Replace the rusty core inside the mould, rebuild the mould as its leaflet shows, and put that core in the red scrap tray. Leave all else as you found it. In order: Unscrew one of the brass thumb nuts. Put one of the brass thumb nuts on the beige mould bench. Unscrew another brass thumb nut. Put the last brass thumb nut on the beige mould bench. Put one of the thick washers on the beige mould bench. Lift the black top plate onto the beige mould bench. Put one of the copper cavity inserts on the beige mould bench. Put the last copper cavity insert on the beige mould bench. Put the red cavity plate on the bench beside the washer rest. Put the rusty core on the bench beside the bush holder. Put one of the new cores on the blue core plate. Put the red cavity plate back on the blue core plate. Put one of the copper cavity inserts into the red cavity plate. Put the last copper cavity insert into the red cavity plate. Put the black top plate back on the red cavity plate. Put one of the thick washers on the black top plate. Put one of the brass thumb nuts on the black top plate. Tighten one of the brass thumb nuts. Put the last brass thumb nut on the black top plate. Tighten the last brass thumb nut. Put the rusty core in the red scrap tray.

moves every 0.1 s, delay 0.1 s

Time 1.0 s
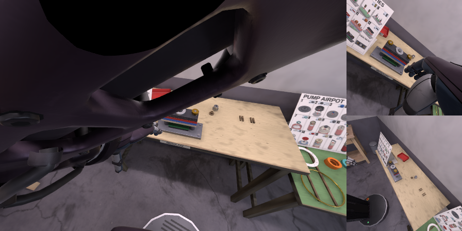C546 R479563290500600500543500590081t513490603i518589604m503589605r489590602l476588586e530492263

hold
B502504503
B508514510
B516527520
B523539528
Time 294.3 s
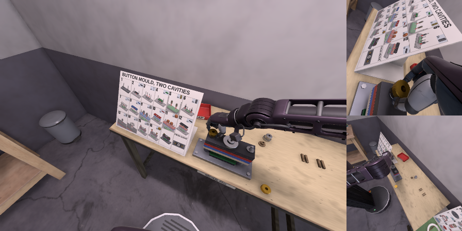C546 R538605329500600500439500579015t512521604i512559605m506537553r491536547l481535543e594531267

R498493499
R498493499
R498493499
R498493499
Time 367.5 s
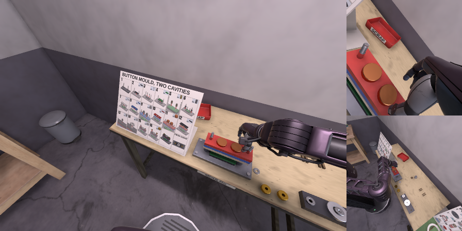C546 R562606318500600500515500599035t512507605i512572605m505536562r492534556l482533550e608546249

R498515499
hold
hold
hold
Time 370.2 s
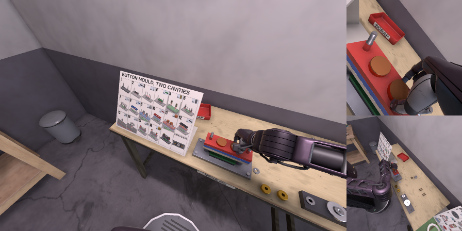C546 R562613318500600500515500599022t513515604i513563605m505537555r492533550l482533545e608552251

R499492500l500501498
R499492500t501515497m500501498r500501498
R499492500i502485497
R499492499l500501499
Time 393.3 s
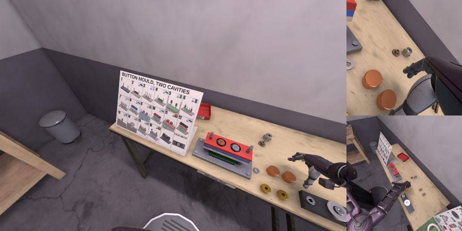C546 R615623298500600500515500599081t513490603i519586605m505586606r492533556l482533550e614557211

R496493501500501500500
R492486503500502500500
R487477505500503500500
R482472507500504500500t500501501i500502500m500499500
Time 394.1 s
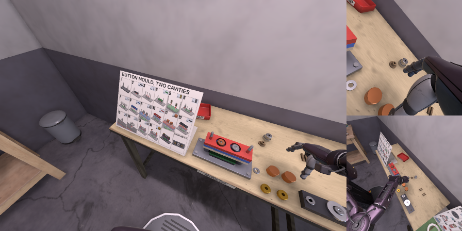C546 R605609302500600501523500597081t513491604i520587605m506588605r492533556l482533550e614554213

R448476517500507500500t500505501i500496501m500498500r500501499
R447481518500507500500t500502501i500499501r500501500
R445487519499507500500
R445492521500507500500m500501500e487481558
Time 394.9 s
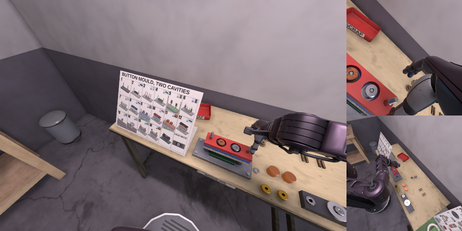C546 R567598316500600500541500591079t513494605i519584606m505586605r492534555l482533550e606539250

R473528512t500503501i500498501m500498500
R487530506t500499500i500499500m500498500e488509522
R496527501t500504500i500498500
R498521499t500509501i500495500m500496500r500500498l501501498
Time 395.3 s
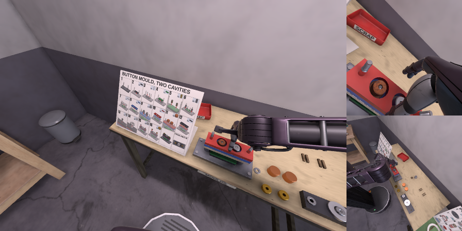C546 R556607321501600500544500590074t513497605i519584606m505583605r492534555l482533550e597535265

R498512498t500514501i500495500m500493500
Rt500512501i500498500r500500498l501500498
Rt500493499i501510498m500502500r500499502l500499501
Rt500486498i501509497m500506500r500500502l500500502
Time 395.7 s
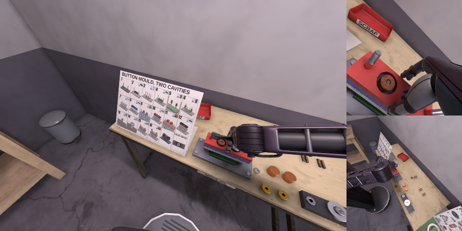C546 R555613321500600500544500590054t513509606i519574608m505577605r492534553l483533548e596539268

Rt500486497i501507497l500500501
R499500500t500488498i500508498m500508500l500500501
Rt500493499i500507499
R499501500
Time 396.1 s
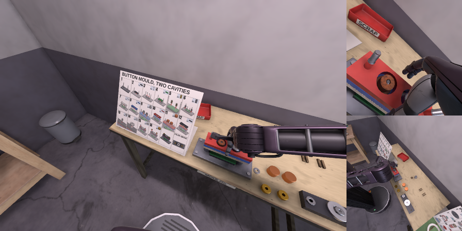C546 R555613321500600500544500590079t513493604i520585605m505584606r492534555l482533550e596539267

hold
R499500500
hold
R499500500
R499502500
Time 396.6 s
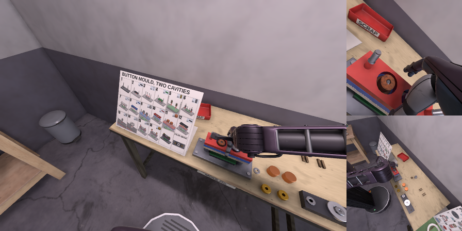C546 R555613321500600500544500590081t513490603i520589604m505588606r492534556l482533550e596539268

R499504500
R499505500
R499505499
hold
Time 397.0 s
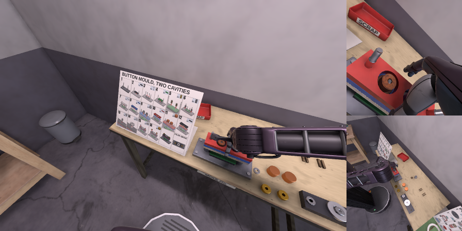C546 R555615321500600500544500590081t513490603i520589605m505588606r492534556l482533550e596540268

hold
R499499500
hold
Rt500509501i500495501m500496500
hold
Ri500495500m500496499
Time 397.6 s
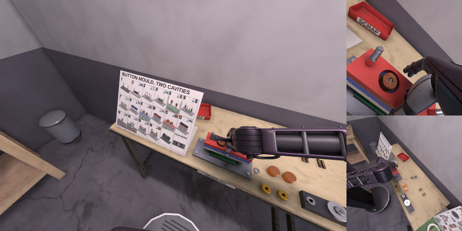C546 R555615321500600500544500590078t513495604i520585605m505586606r492534556l482533550e596541268

Rt500505500i500496500m500496500
Rt500505500i500496500m500495500
Rt500505500i500495500m500495500
Rt500506500i500496500m500495500
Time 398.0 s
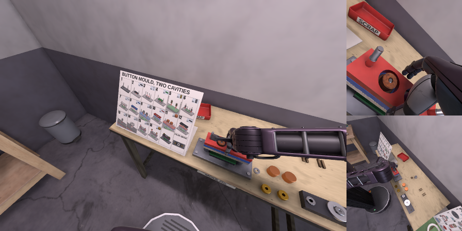C546 R555615321500600500544500590065t513502604i520579605m505580605r492534556l482533550e596541268

Rt500505500i500496500m500495500
Rt500505500i500495500m500495500
Rt500499500m500495500
Rt500499500i500501500m500495500
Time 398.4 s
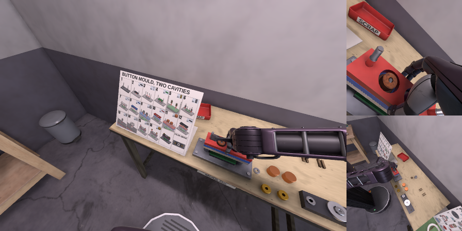C546 R555615321500600500544500590056t513506604i520574605m505575605r492534556l482533550e596541268

Rt500506500i500498500m500498500
Rt501517499i500493500m500495499r500500498l500500498
Rt501526497i499488500m500490499
Rt501526496m500489498r500500497l501500498
Rt501526496i499487499m500487498l501500498
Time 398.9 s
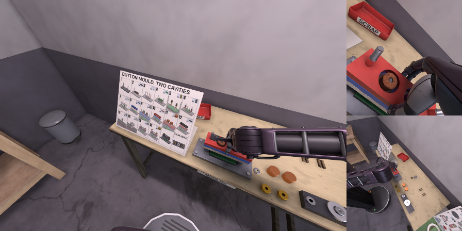C546 R555615321500600500544500590053t513508605i520573605m505573605r492534554l482533549e596541268

Rr499500498
Rr499500498l500500498
Rr500500498l500500498
hold
Rt502526495r500500498l500500498
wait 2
R499499500m499488498r500501498l500501499
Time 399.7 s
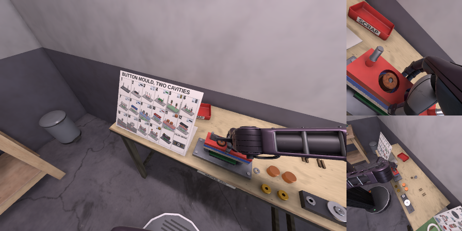C546 R555615321500600500544500590053t513508605i520573605m506573605r492534549l482533544e596541268

R499497500
R499496500
R499495500
R499495500
R499495500
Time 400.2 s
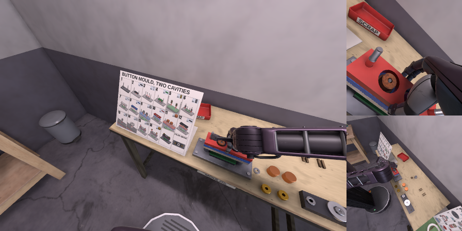C546 R555614321500600500544500590053t513508605i520573605m505573605r492535547l482534543e596540268

R499494500
R499494500
R499493500
R499492500
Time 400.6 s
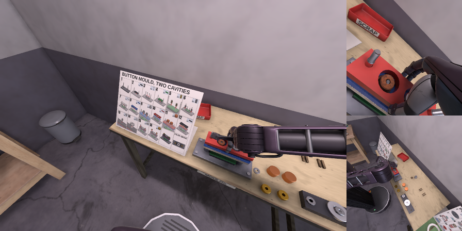C546 R555613321500600500544500590053t513508605i520573605m505573605r492535547l482534543e596539267

R499491500
R499491500
R499492500
R499492500
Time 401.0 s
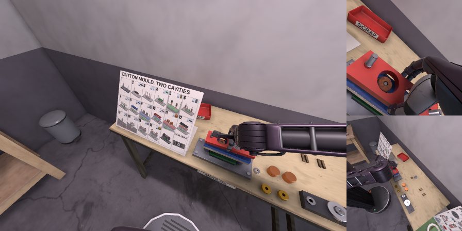C546 R555610321500600500544500590053t513508605i520573605m505573605r492535547l482534543e597537267

R499492499
R499492499
R499493499
R499493500
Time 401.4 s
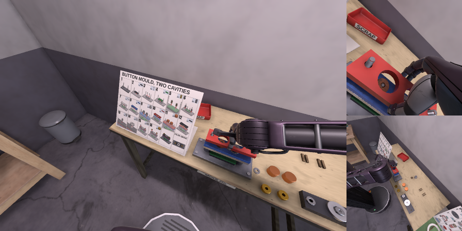C546 R555608321500600500544500590053t513508605i520573605m505573605r492535547l482534543e597536266

R499492500
R500492500
R499492499
R498492500
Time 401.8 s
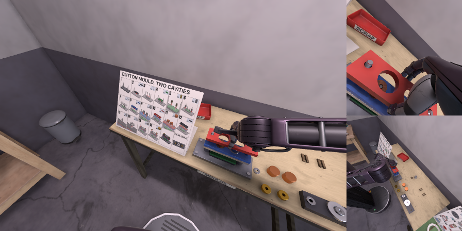C546 R555606321500600500544500590053t513508605i520573605m505573605r492535547l482534543e597534265

R498492500
R499493500t500526495m500488498r500501499l500501500
R499493499
R499493499
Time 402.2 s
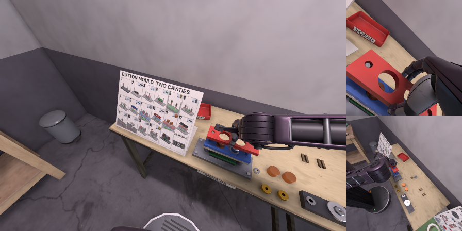C546 R555603321500600500544500590053t513508605i520573605m505573605r492535547l482534543e597533264

R499493500
R499493500
R498493500
R498493499
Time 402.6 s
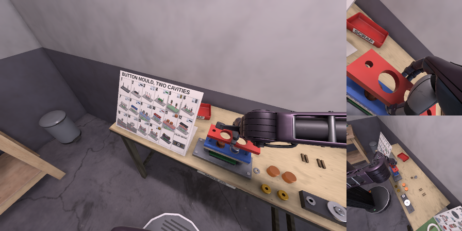C546 R556601321500600500544500590053t512508604i520573605m505573605r492536547l482535543e597532264

R498494499
hold
hold
hold
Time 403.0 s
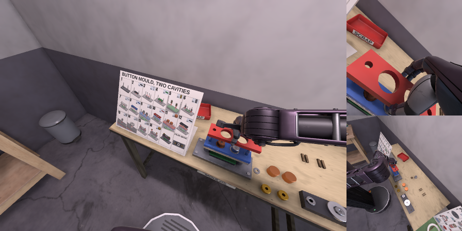C546 R555599321500600500544500590053t512508604i520573605m505573605r492536547l482535543e597531263

hold
Rt502525496
hold
hold
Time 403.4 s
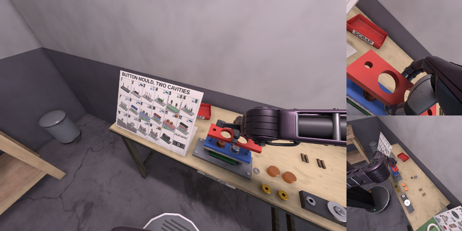C546 R555599321500600500544500590053t512508604i520573605m505573605r492536547l482535543e597531263

R502498498e501497496
R506497496
R511497494
R516497492
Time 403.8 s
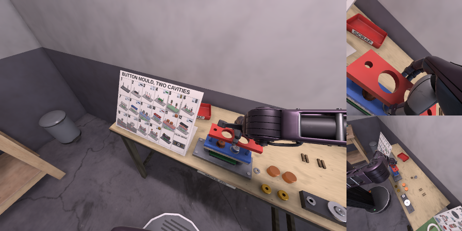C546 R557599320500600500544500590053t512508605i520573605m505573605r492536547l482535543e597530262

R521498491
R525498490
R531498488
R536498487e518505464
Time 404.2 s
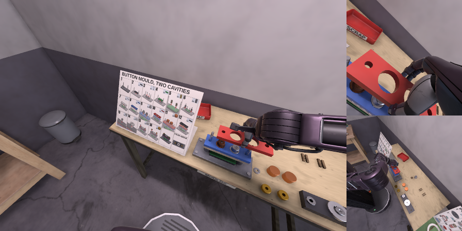C546 R564598317500600500544500590053t512508605i520573605m505573605r492536547l482535543e602531254

R539499485
R540498484
R541499484e516517456
R542499485
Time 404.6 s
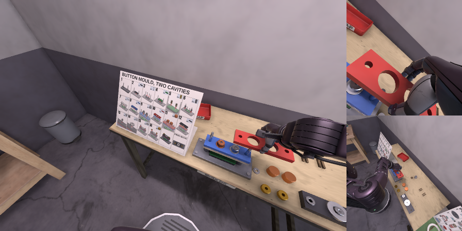C546 R579599312500600500544500590053t512508605i520573605m505573605r492536547l482535543e609534239

R543500486
R542500488t503526496e507518465
R542502489
R543504490
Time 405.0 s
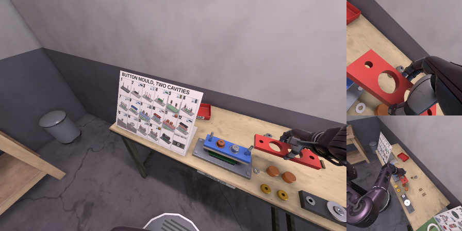C546 R596599307500600500544500590053t513508605i520573605m505573605r492536547l482535543e613541225

R544506489
R544507488
R542509488
R542511490
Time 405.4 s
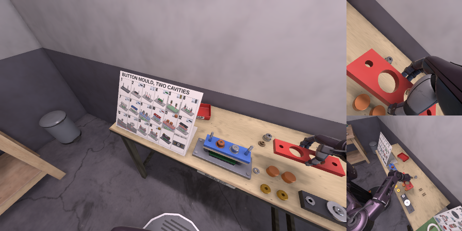C546 R613602303500600500544500590053t514508605i520573605m505573605r492536547l482535543e613547215

R540515492
R539517493
R537520493
R535522493
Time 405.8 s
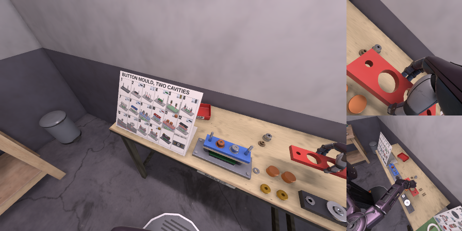C546 R629608299500600500544500590053t514508605i520573605m505573605r492536547l482535543e613550212

R533525494t500525495
R532527494
R530530494
R525530494
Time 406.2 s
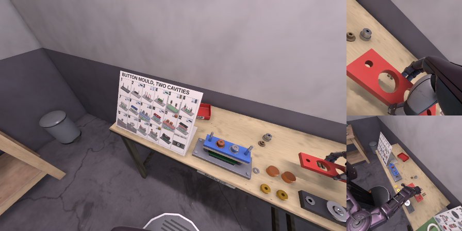C546 R642618297500600500544500590053t513508605i520573605m505573605r492536547l482535543e614553214

R518529495
R512527496
R505524498
R501521499
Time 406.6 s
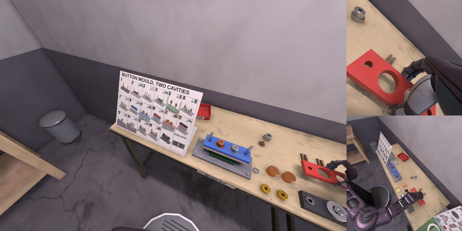C546 R651630295500600500544500590053t512508604i520573605m505573605r492536547l482535543e614557219

R498515500e500511505
R498510499
R498504499
hold
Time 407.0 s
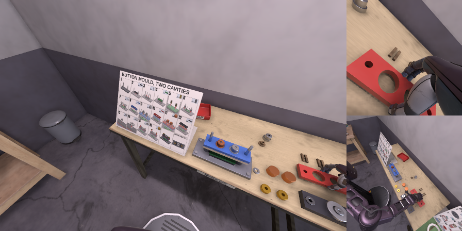C546 R651637295500600500544500590053t512508604i520573605m505573605r492536547l482535543e614560221

hold
hold
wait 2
R498497500t502525496
hold
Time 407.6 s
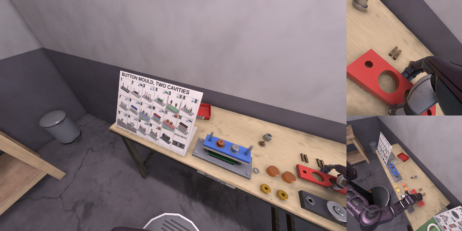C546 R651637295500600500544500590053t512508604i520573605m505573605r492536547l482535543e614561221

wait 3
R498499499
hold
R498500500
R498500500
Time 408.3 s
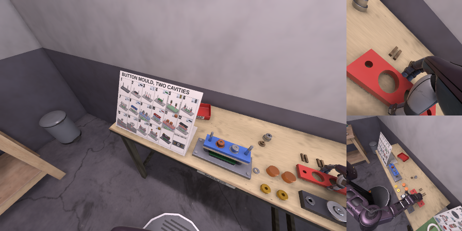C546 R651637295500600500544500590053t513508604i520573605m505573605r492536547l482535543e614561221

R498500500
R498500500
R499500500
R499500500
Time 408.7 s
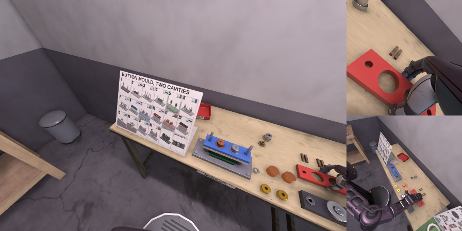C546 R651638295500600500544500590053t513508604i520573605m505573605r492536547l482535543e614561221

R498500500
R498500500
R498500499
R498500499
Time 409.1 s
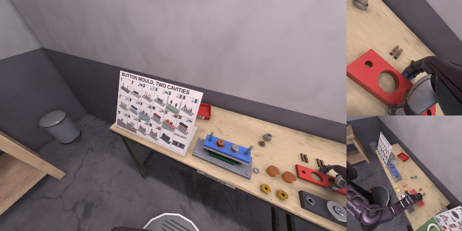C546 R651639295500600500544500590053t513508604i520573605m505573605r492536547l482535543e614561222

R498500499
hold
R499501500e500505500
hold
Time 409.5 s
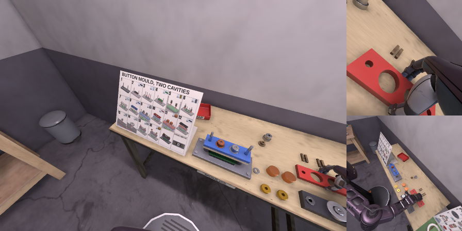C546 R651639295500600500544499590053t513508604i520573605m505573605r492536547l482535543e614561222

R498498500
hold
hold
hold
